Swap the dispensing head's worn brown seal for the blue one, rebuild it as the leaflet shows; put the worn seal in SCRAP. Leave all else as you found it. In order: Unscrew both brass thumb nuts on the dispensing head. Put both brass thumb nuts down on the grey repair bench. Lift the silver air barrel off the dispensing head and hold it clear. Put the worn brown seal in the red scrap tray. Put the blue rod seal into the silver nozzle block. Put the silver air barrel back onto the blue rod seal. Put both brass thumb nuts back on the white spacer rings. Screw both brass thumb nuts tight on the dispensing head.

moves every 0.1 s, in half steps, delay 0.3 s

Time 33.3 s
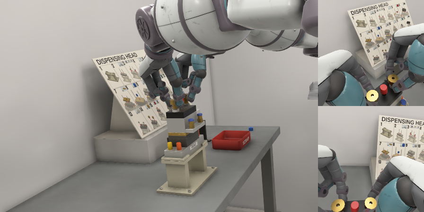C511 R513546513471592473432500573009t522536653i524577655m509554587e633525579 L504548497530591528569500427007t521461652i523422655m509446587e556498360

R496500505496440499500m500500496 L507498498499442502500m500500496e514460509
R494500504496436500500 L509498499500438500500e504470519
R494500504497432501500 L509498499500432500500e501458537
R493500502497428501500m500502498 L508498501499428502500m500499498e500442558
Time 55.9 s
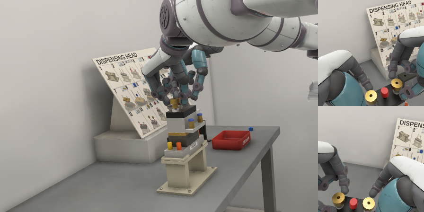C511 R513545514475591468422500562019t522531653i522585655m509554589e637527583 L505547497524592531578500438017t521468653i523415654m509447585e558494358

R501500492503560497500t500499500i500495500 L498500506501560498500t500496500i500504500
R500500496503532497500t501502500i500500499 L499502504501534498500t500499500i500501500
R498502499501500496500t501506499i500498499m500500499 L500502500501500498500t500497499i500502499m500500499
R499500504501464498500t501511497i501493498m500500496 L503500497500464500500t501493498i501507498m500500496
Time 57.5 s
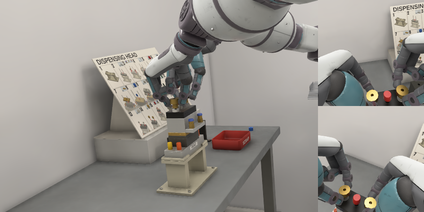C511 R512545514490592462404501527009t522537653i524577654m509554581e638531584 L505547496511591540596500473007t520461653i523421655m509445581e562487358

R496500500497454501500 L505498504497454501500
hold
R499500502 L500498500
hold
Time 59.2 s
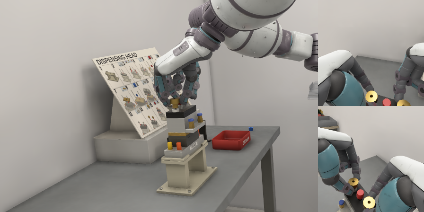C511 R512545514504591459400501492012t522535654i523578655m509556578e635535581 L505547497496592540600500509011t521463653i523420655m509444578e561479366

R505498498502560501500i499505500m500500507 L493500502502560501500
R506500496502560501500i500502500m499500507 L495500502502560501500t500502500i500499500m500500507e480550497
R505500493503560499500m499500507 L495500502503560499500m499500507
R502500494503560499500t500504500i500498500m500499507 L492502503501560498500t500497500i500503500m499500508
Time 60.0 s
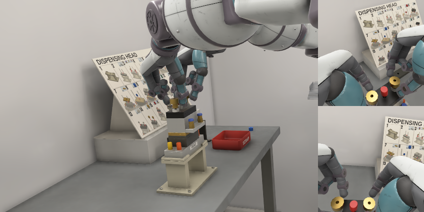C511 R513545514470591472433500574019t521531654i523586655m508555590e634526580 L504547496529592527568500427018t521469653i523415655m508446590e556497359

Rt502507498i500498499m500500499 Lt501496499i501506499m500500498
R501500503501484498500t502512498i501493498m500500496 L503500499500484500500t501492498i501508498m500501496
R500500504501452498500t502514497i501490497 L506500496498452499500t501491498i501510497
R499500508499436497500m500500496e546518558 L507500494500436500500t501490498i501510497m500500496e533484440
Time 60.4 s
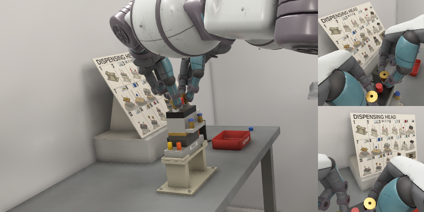C511 R513545513461591487470500595012t520535654i523579655m509555592e626521570 L504547497538592513530501405010t521463653i523421655m508445593e550502370

R496500509498432499500m500500496e545522556 L507500494500434500500m500500496e533478446
R495500507498434499500i501492498m500500496e542528548 L507500494502436501500m500500496
R495500507497438501500t500512497m500500496e535530539 L506500496502438501500m500500496
R495500507497440501500 L508500497500440500500
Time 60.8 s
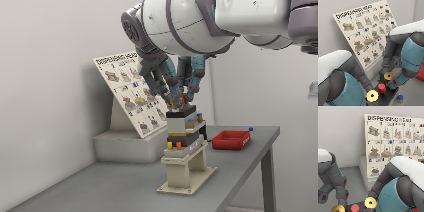C511 R513545513466592479446500584009t522537653i524577654m509555588e631522576 L504547497534592522554500416007t520461653i523422654m508446589e554500363

R495500507497438501500m500500496 L507500498500440500500m500500496
R493502506496438499500 L507500498500440500500e514456509
R493500506496436499500m500500497 L509500499500436500500m500500496e505464521
R492502503497430501500m500501498 L508500501499430502500e500456539
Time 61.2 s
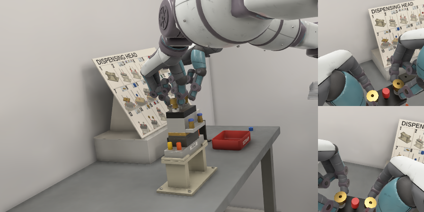C511 R513545513479592466415500553009t522537653i524578654m509555583e637527583 L505547496521591535585500448007t521461653i523421655m508446584e560493357

R492500503497426501500 L508500501499426502500t502492498m500499498
R490500503496426500500 L507500503497426501500
R491502501496442500500t500505499i501495499 L506500502498442499500t501496499i501505499
R495500502498470499500t500499500i500499500m500499500 Lt500499500i500499500m500501501
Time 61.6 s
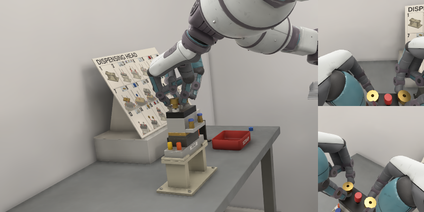C511 R512545514497592461400501509009t522538653i523578654m509555580e637533583 L505547496504591541600500492007t521461653i523422655m508445580e561485360

R500500500500508500500i500501500 L500500500497510501500t500501500
R504500500500546500500t500499500e535488539 L494500500497546501500i500499500e505526453
R508502501500568500500i500501500 L492500499500568500500t501501500
R508500501501570503500t500499500i500502500e532486534 L494500500500570500500i500499500
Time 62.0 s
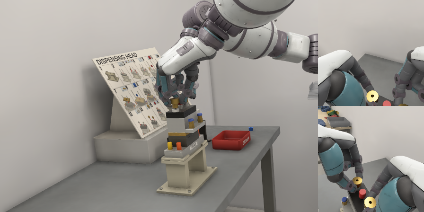C511 R512545514513591461405501470010t522537654i524578655m509556579e630537576 L506547496488591540595500530008t520462653i523421655m508445579e561475371

R506500496501566503500t500495500i499505500m500500501 L494500498502566501500t500505500i499495500
R505500498500562500500i499506500m500499507 L493500502502562501500t500507500i499494500m500500506
R505500498500560500500i499504500m500500507 L491500501502560501500m500500507
R505500498503558499500m500500508 L493500502503558499500t501502500i500499500m500500508e484548492
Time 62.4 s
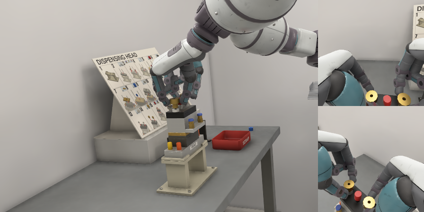C511 R512545514496591460401501510011t522536654i523580655m509555579e637534584 L505547496504592540599500490011t521463653i523419655m508446580e562482361

R504500495503558499500t500499500m500500503e480466480 L493498502503558499500m500500503e477556500
R502500494503560499500m499500503 L493500502503560499500m500500503
R502500494503562499500t499505499i500498500m499500505 L494500504501562498500t500497500i500503500m500499505
R505500493503564499500t500506499i501495500e457468450 L495500507501564498500t500493500i501506500
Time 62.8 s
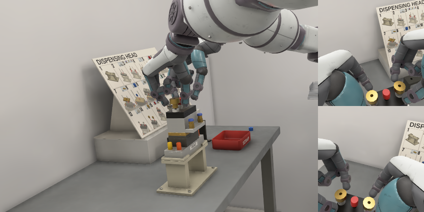C511 R513545514479591465415500552018t522531654i523585655m509554587e638530584 L505547497520592534586500448020t521470653i522413655m508446587e560491357

R505500493503566499500t500505500i501491500e451464439 L497500507501568498500t500490500i501509500
R503498493503562499500t500503500i500496500 L499500508501564498500t500496500i501506500m500500501
R500500496501538496500t500499500i500499500 L500500504501538498500t500501500i500501500
R498500499501508496500t500502499i500499499m500500499 L499502502501506498500t500498499i500504499m500500499
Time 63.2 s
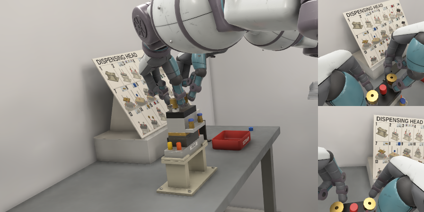C511 R513545514466591477446501584014t521534653i523583655m508554592e631524577 L504547497533592522555500416015t522467653i523416655m509446592e554499362

R499500504501470498500t501506498i501494498m500500496 L503500497500470500500t500493498i501508498m500501496
R500500504501442498500t501510498i501492498e538516551 L504498495500444500500t500491498i501510497
R500500506500434500500m500500496 L507498494500434500500m500500496
R498500506498434499500t500510498m500500496e546526554 L507498494502434501500t501490498i501511497m500500496
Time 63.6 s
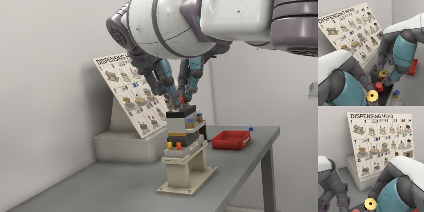C511 R513545514461591487470501596012t521534653i523579654m508554593e625521569 L504547497538591512530500405010t522463653i523420655m509445593e550502370

R497500507498436499500i501493498m500500496 L507498494502436501500m500500496e531468463
R495500507497438501500t497510498m500500496 L506498496502438501500t502491498m500500496
R495498507496440500500m500500496 L507498498500440500500m500500496
R497500507496438500500t495509497m500500496 L507498498500440500500
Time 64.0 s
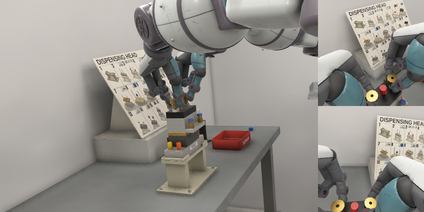C511 R513545514471592474433500574009t524536653i524577654m508555587e633525579 L504547497530591527567500426007t521462653i523422655m509446587e556497360

R496500509496436500500 L509500499499440502500m500500496e510464512
R495500507496434500500m500501497 L509500499497434501500e503464527
R492498503498430499500 L506500500498428499500
R491498501497426501500 L507498503499426502500m500498498
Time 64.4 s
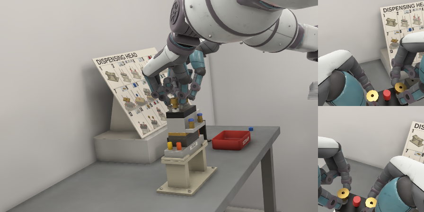C511 R512545513485592463408501539008t525537653i524577654m508555582e638531584 L505547496516591538592500462007t522461653i523422655m509446583e561488357

R492500499496426500500 L509498504499430502500
R495500496496450500500 L506500502497454501500
L502500501497480501500
R502498494500496500500
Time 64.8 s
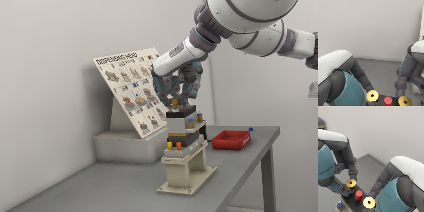C511 R512545515505592461400501490009t521537652i524577654m508556579e634536581 L505547496496591541599500510007t522461653i523422655m509445579e562479365

Re501490503
hold
hold
Rt502507499i502491498m500500499
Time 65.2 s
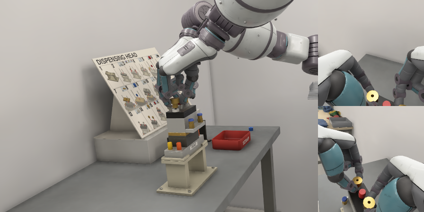C511 R512545514513591461405500469008t520538652i524577654m508556579e630538576 L506547496487591539595501531008t521462653i523422655m509444578e561473373

hold
hold
R501500498 L501500498
Rt502509498
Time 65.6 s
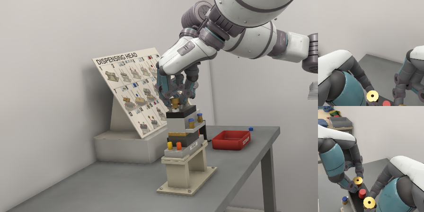C511 R512545514513591461405500469008t520538652i524577654m508556579e630536576 L506547496487591539595501531008t521462653i523422655m509444578e562473373

hold
hold
R501498498 L500496500
R500494500 L500494500
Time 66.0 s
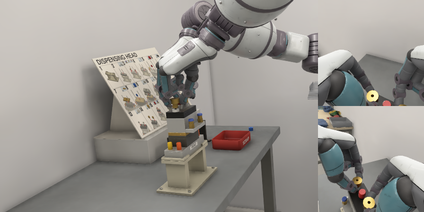C511 R512545514513591461405500469008t520538653i524577654m508556578e630536576 L506547496487591539595501531008t522462653i523422655m509444578e562473373

R500492500 L500492500
R500490500 L501492498
hold
hold
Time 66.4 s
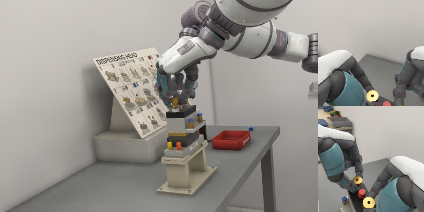C511 R512544514513591461405501469009t520538653i524577654m508556578e630536576 L506546496487591539595501531008t522462653i523422655m509444578e562473373

hold
hold
hold
hold
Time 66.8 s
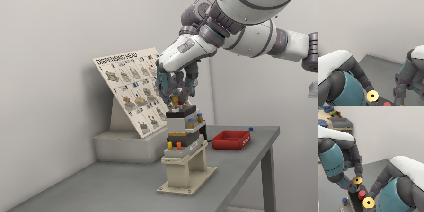C511 R512543514513591461405500469008t520537653i524577654m508556578e630536576 L506545496486591539595501531008t522462653i523422655m509444578e562473373

R501502498 L502502501
R501506498t503509498i500491498 L502504501
R499508497 L500506500
R499506497 L500506500
R499504497 L500504500
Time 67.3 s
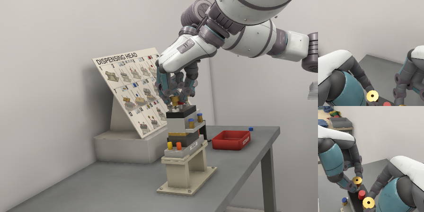C511 R512543514513591461405500469008t520537653i524577654m508556578e630536576 L506546496487591539595501531008t522462653i523422655m509444578e562473373

hold
hold
R500500500
hold
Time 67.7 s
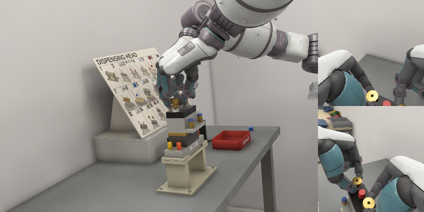C511 R511545514513591461405500469009t521537653i524576654m509556578e630536576 L506547496486591539595501531008t522462653i523422655m509444578e562473373

hold
hold
R500500500
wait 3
R501502496t502507498i501494498
R502502494501502498500t500502500i500498500
Rt500499500i500501500
R500502496500500500500t501501500m500499514
Rt502506499i501495499m500499513
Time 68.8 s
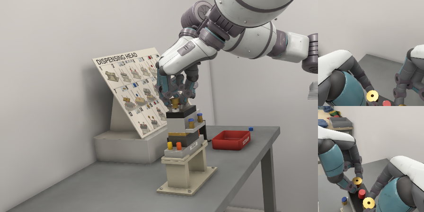C511 R511545514513591461405500469009t521537653i524576654m509556578e630536576 L506547496487591539595501531008t522462653i523422655m509444578e562473373

Rt502511498i501491498m500500506
Rt501512497i501491497m500500496
Ri501491497m500500496
Rt502512497m500500496
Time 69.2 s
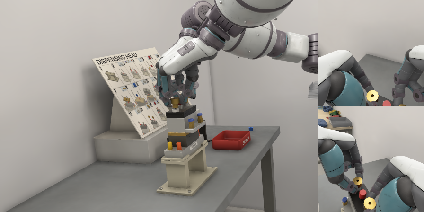C511 R511545514513591461405501469009t521536653i524576655m509554590e630536576 L506547496487591539595501531008t522462653i523422655m509444578e562473373

Rm500500496
R500498500 L500496500
R500494500m500500496 L500494500
R500492500 L500492500
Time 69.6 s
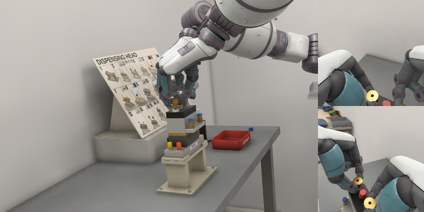C511 R511545514513591461405501469008t520537653i524576654m509554585e630537576 L506547496487591539595501531008t522462653i523422655m509444578e562473373

R500490500 L501488498
Rm500501498
Lt502490497i502509497
hold
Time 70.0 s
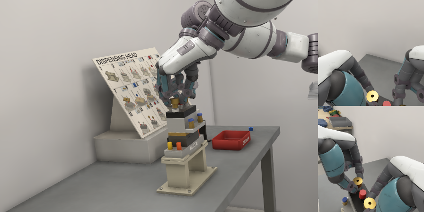C511 R511545514513591461405501469008t520536653i524576654m509555580e630536576 L506547496487591539595501531008t521462653i523422655m509444578e562473373

hold
hold
hold
R500488500 L500488500
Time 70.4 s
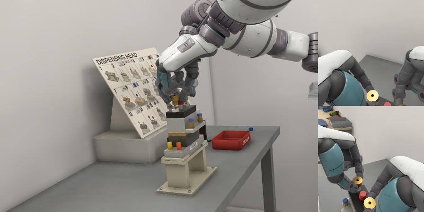C511 R512543514513591461405501469009t521537653i524576654m509556579e630536576 L506545496486591539595501531008t522461653i524422654m509444578e562473373

R500474500 L500476500
R502464501 L499464497
R504462506 L496462494500502500500
R517476522500510500500 L488472481500512500500
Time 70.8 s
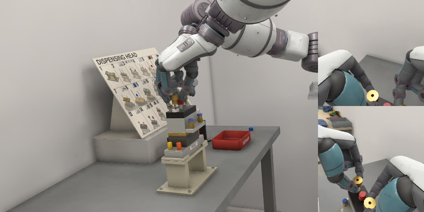C511 R511542514513591461405501469009t521537653i524576654m509556579e630535575 L505544496486591539595501531008t522461653i524422654m509444578e562472373

R530494539500520500500 L477490466500522500500
R538520551500530500500e564510567 L463508450500530500500
R540542552500534500500 L457518443500534500500
R540568547500536500500 L455532438500538500500
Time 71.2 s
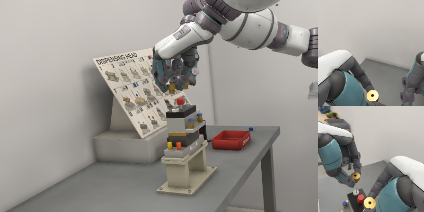C511 R514536517511591461403501474009t521537653i524576654m509556579e630532576 L504538493489591539597501526008t522461653i524422654m509444578e564472369

R535586537501536498500 L457544439500538500500
R530598528501534498500 L455556443502538501500
R525604520500534500500e550546532 L459566446502538501500
R520608514500532500500e544546525 L460576446500538500500
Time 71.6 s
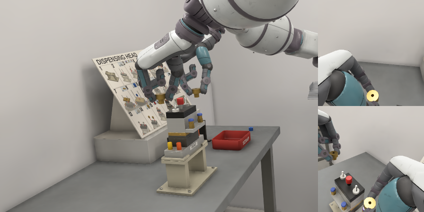C511 R522546527501591459400500499009t521537653i524576654m509556579e645537590 L496542482499592540600501500008t522461653i524422654m509444578e565486353

R519608512500532500500e533548515 L462578449500538500500
R518610509501532498500e529552509 L462584454500536500500
R515606506501532498500e524550505 L463586456502536501500
R511596504502528501500e517548500 L465590457500538500500
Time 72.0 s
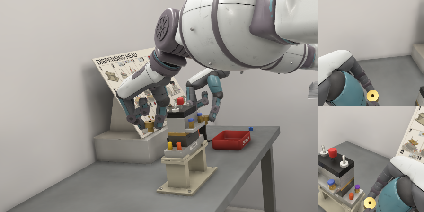C511 R526569531491591460403501523009t521537653i524576654m509556579e656547598 L488557470511592539596500472008t522461653i524422654m509444578e566502342

R508580501502520501500e511542498 L467590458500538500500
R506554500500510500500e508528497 L469588463500538500500
R504534501501504498500 L472584466500536500500
R499516502 L478574474499530502500
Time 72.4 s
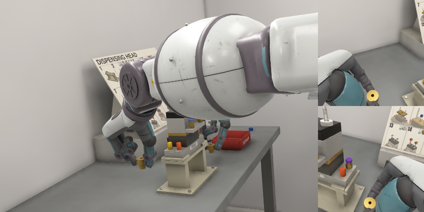C511 R528590533483591463410501544009t521537653i524576654m509556579e661558599 L481575461521592534585500447008t522461653i524422654m509444578e565512340

R500516500 L484566481499524502500
L491546490
L497530497
L500520500
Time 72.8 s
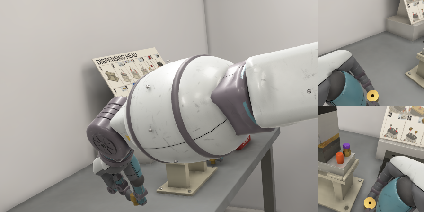C511 R529597533482592464412501547009t521537653i524576654m509556579e662562598 L476592454529592528570500428008t522461653i524422654m509444578e560518345

L503516499500500500500
hold
L500502500
hold
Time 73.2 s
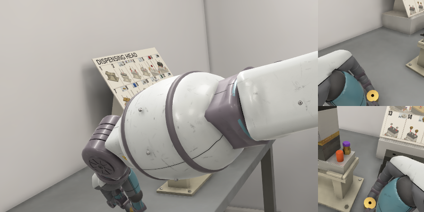C511 R529597533482592464412501547009t521537653i524576654m509556579e662563598 L475599453530592527567500426008t522461653i524422654m509444578e558520347

hold
R500502500t501505499i501495499 L500502500t500495499i500505499
R500504500t500501500i500500501 Lt500499500i500501500
Rt500499500i500501500 Lt500501500i500499500
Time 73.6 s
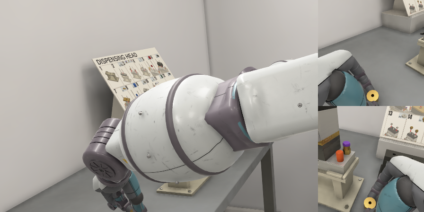C511 R529597533482592464412501547009t521537653i524576654m509556579e662563598 L475600453530592527567500426008t522461653i524422654m509444578e558520347

R500500500 L500500500
R498492499t500499500i500501499 L500492500t500501500i500499500
R500478500t500499500 L500478500t500501500
R503462503502504501500t500495500i499505500m500500501 L504458506t500506500i499495500m500500501
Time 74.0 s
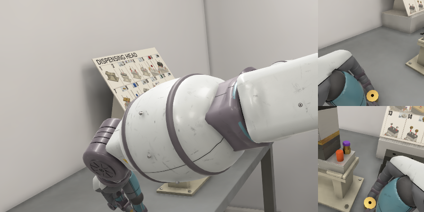C511 R529598533482592464412501547011t521536653i524578655m509555579e662563598 L476600453530592527567500426010t522463653i524420655m509444578e558520347

R507448509503510499500t500498500i499502500m500499504e495468507 L510444514497498503500t500502500i500499500m500501504
R514442518505520493500t500496500i499505500m500499507e493454508 L520428531493492506500t500504500i499496500m500501506
R524438528506528489500t501494500i499507500m500499509e488448504 L530416546491490507500t500506500i499494500m500502509
R527436531507532488500t501491500i499510500m500500505e490444505 L538410553488488508500t500510500i499490500m500501509
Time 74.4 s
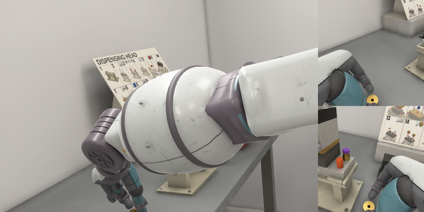C511 R529592533481592465413501548015t521533653i523581654m509555579e662561598 L476594454529592527567500426015t522466653i523417655m509444579e559519346

R528438534509532486500t501489500i499511500m500502504 L540414554488488510500t500511500i499489500
R528440534509532486500t500490500i499511500m500500503 L539416555488488510500t500511500i499489500e504442517
R528440534509532486500m500500504 L538418557488488508500i499493500m500500502e501438526
R529440537509532486500m500499503 L541420561488488508500m500500502e500432534
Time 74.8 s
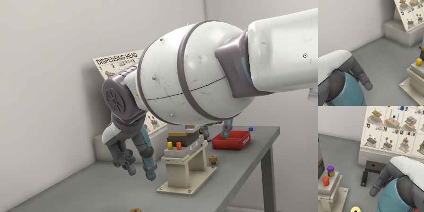C511 R534579540481594472424504565027t521525653i522590654m509554588e660551600 L482577463522595522573499432026t522474653i522409655m509446590e561511346

R528440538509534486500 L544422564488488508500
R530442539509534486500m500500501 L545426566488488510500t500501500
R530442539509532486500e483444489 L547432569488488510500
R530442539510532485500e492418493 L549438574488488508500
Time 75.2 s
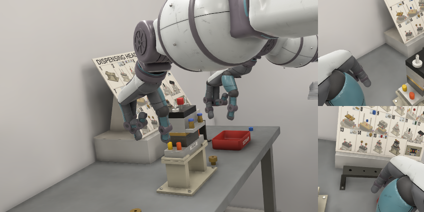C511 R540567547484597481442506581039t521517653i521599654m509554592e658540600 L490560475514598516579499439039t522483653i521401655m509446592e561498350

R530442539510534485500e497392490 L552444577486488508500
R530442539509534486500e504388489 L554454578488488508500
R529442541509534486500e505386481 L551464575488490508500
R528444538508532486500e505390476 L539478560491492507500
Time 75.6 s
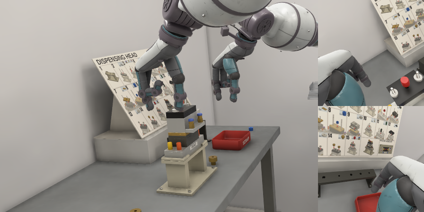C511 R547555556490599490463505593040t521517653i521599654m509554593e656528599 L499546490506599508584499446040t522483653i521401655m509446593e562480362

R525448535507530488500e508396473 L524488539494494504500
R520460527505522491500e508426479 L511494517
R513472516505514493500e504454484
R505486508e497480490
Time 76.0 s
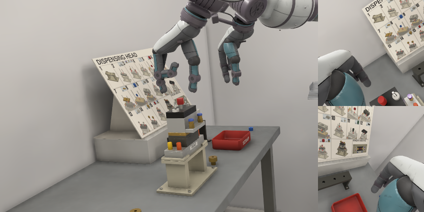C511 R553544564497600497487503599040t521517653i521599654m509554593e657505595 L509539503500600500588500453040t522483653i521401655m509446593e565464380

Re500490496
hold
hold
L500500500
